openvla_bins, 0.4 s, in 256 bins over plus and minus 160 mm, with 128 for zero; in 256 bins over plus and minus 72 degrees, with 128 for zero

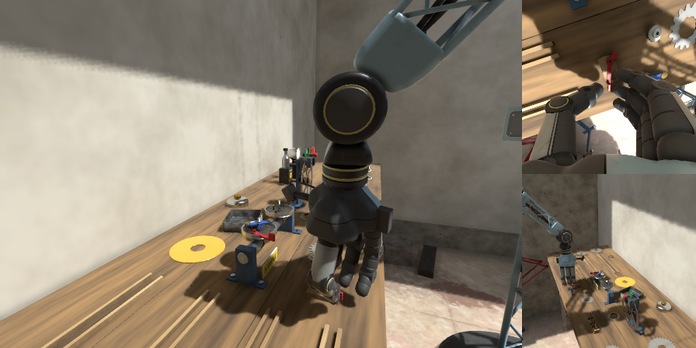R 126 175 416, 6 94 35, 68 -30 67, 18, tips 0 -22 176, 30 19 178, 0 19 178, -30 19 178. Camera 303, -3 -98 -21

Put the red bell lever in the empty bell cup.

128 135 129 128 128 128 30 128 128 128 128 128 128 128 128 128 128 128 128
